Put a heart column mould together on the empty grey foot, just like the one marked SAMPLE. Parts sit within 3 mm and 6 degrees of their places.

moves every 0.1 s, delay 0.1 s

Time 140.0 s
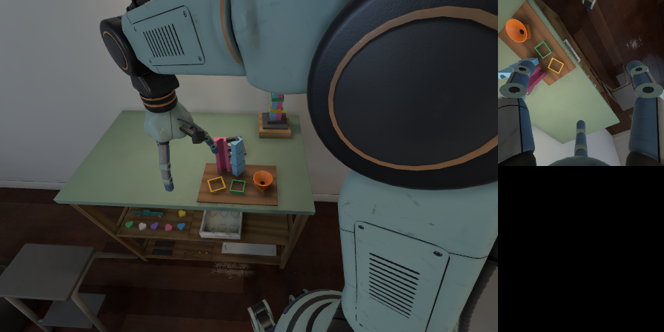C550 R459592333500600500408500462142t500418647i571541647m429541647e525514277

hold
B502502496
B507507485
B515514470
B522521456
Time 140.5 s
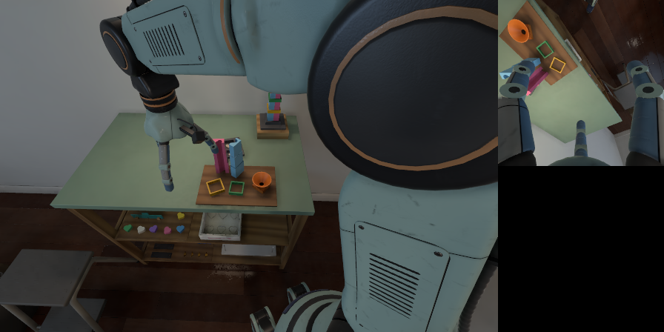C549 R459592333499600500408500462142t500418647i571541647m429541647e524514278

B527526446
B531529439
B534531434
B533530434
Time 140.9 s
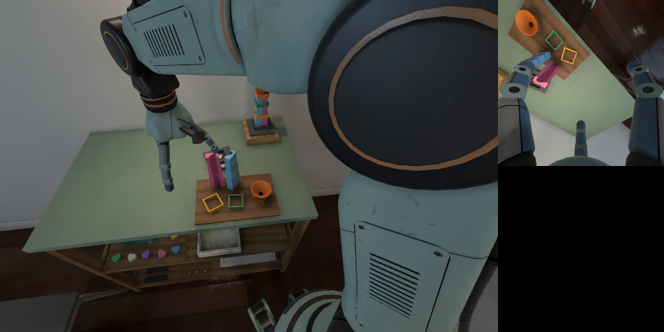C550 R459592333500600500408500462142t500418647i571541647m429541647e525514278

B532529436
B528526444
B523522454
B516516467
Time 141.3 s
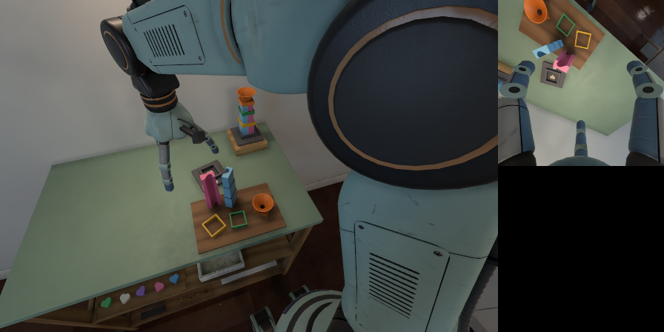C550 R460592333500600500408500462142t500418647i571541647m429541647e525514277

B509508482
hold
hold
hold
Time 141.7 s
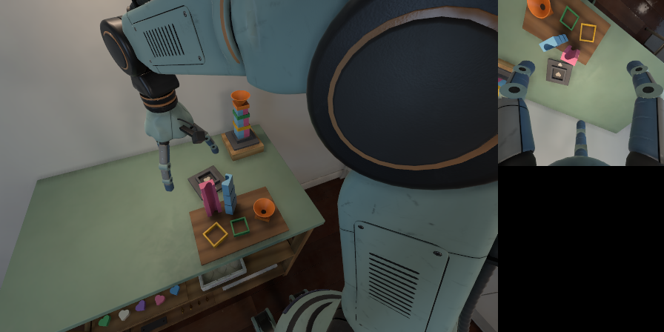C550 R459592333500600500408500462142t500418647i571541647m429541647e525514277

hold
hold
hold
hold
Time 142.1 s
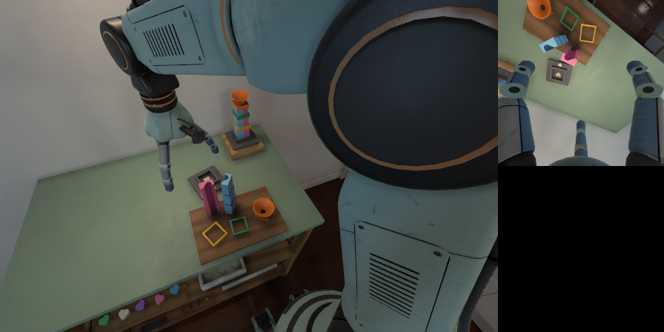C550 R459592333500600500408500462142t500418647i571541647m429541647e525514277

hold
hold
R503498501500501500500t500511500i491495500m509495500
R508498502500504500500t500512500i490494500m510494500
R518503504500508500500t500511500i490495500m510495500
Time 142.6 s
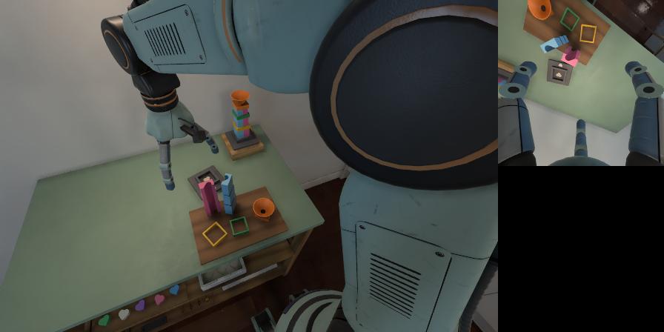C550 R461592333500600500407500464131t500427647i564537647m436537647e526514277

R527511506500514500500t500507499i491495499m509495499
R535520509500521500500t500506500i491495500m509495500
R540528510500527500500t500505500i491494500m509494500
R537531509500527500500t500506500i490494500m510494500
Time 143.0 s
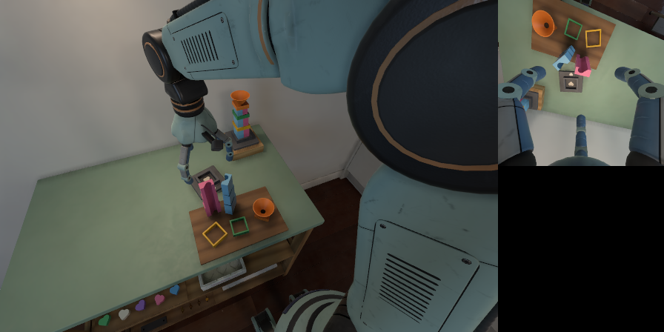C550 R475600337499600500400499494109t500435647i553531647m447531647e531512275

R531531507500524500500t500507500i490494500m510494500
R522529505500518499500t500508500i490495500m510495500
R515525504500513499500t500508500i490495500m510494500
R507517503t500508500i496498500m504498500
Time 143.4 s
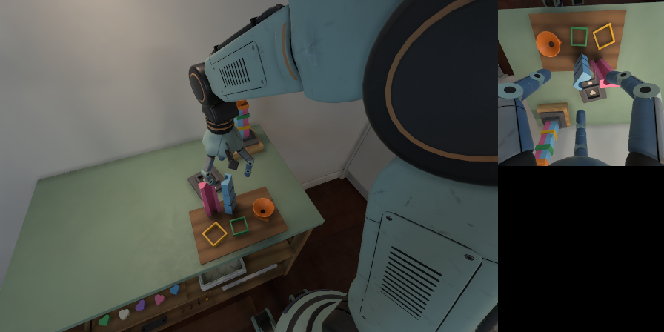C550 R486612339500600500403500522086t500444647i542524647m458524647e533512277

R502511501501502500500t500508500i496497500m504497500
Rt500508500m502499500
R500502500t500501500i495497499m505497499
Rt500509498i484491496m516491496
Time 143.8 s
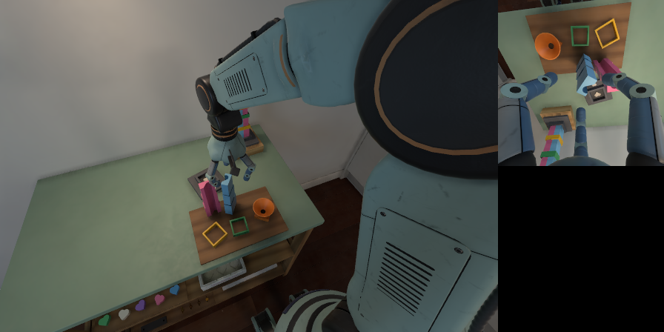C550 R486615339500600500403499524073t500453647i538521647m462522647e532513277

Rt500503499i496498499m504498499
Rt500514498i489494497m511494497
Rt500500501i508505502m492505502
hold
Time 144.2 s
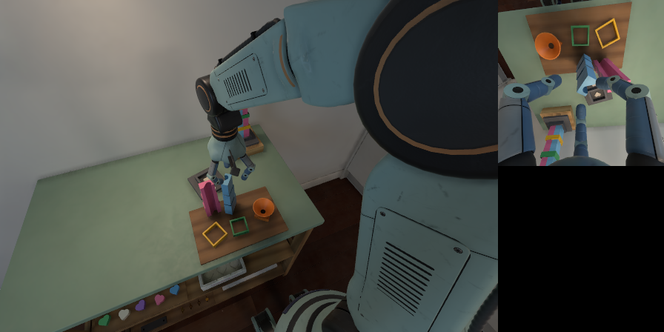C550 R486615339500600500403500524053t500462645i528516645m472516645e532513277

hold
hold
R499504500
R498510501
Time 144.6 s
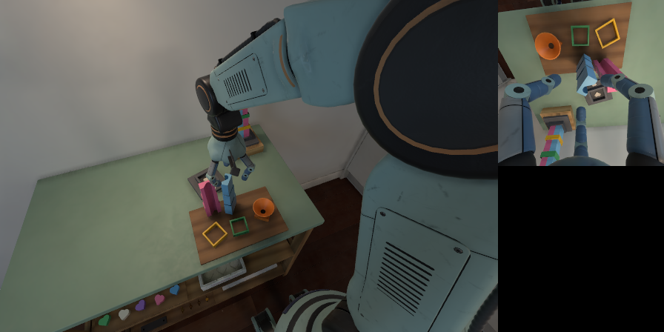C550 R486616340500600500403499524069t500457647i537521647m463521647e532513278

R498520501
R498528501
R498533500
R499534499
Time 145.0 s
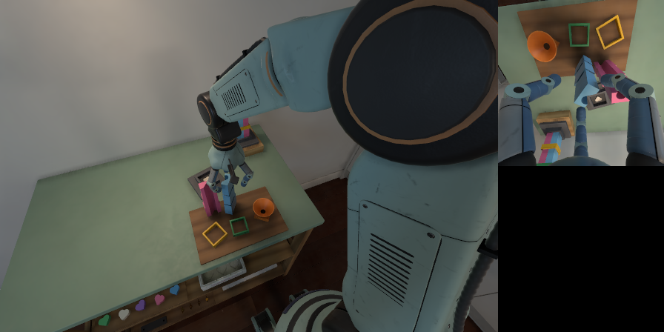C550 R485627340500600500403500524069t500457647i537521647m463521647e528515283

R500530500500500500500
R501525501
R501516501
R500510499
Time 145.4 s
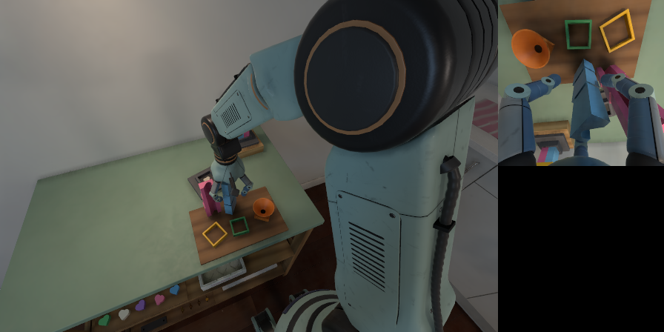C550 R485638340500600500403500524069t500457647i537521647m463521647e525518288

R500505499
hold
hold
Rt500505500i496497500m504497500
hold
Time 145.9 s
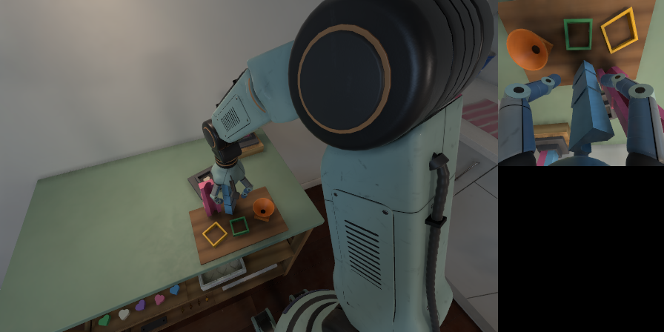C550 R485640340500600500403500524069t500457647i537521647m463521647e524519288

Rt500505500i496497500m504497500
Rt500505500i495497500m505498500
Rt500505500i495498500m505498500
Rt500505500i495498500m505498500
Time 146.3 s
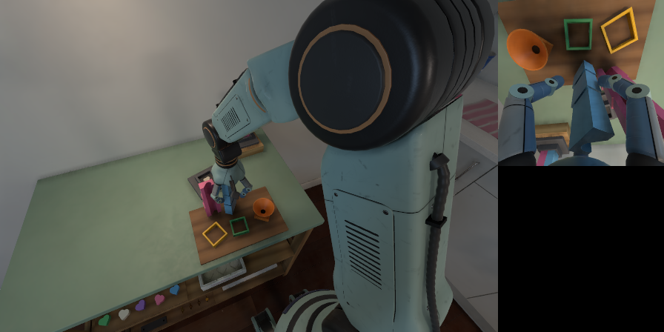C550 R485639340500600500403500524057t500464647i532518647m468518647e524519288

Rt500505500i500500499m504497500
Rt500505500i500501500m500500499
Rt500505500
Rt500505500m500501500
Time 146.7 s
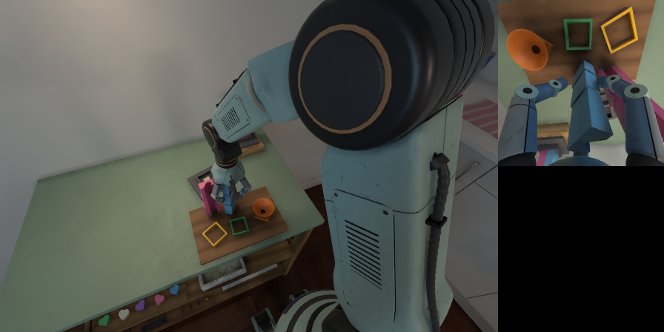C550 R485639340500600500403500524051t500470647i532518647m470517647e524519288

Rt500505500
Rt500505500m500501500
Rt500505500
Rt500505500
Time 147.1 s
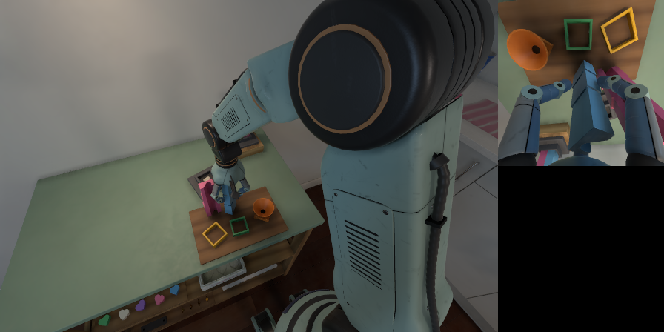C550 R485639340500600500403500524048t500476647i531518647m470518647e524519288

Rt500505500
Rt500505500
Rt500505500
Rt500505500
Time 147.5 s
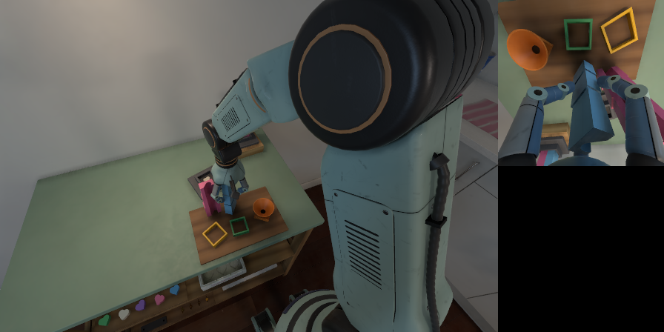C550 R485639340500600500403500524044t500482647i531518647m469518646e524519288

Rt500505500
Rt500505500
Rt500505500
Rt500505500
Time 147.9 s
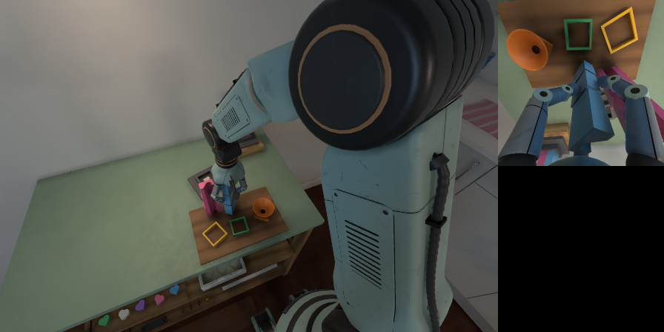C550 R485639340500600500403500524040t500488647i531519647m469518646e524519288

Rt500502499i496497499m503498500
Rt500501498i494496498m504497499
Rt500502498i492495498m506496499
R500497500i493497499m505498499
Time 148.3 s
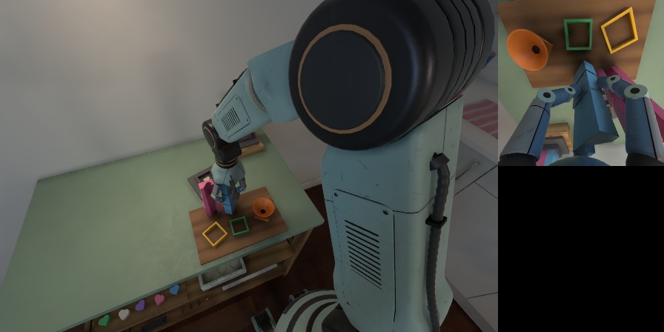C550 R485639340500600500403500524037t500490646i530517646m470517646e524519288

R501493500
R500488500t500504499m506498499
R500484500t500503499i494497498
R500482500i493497498
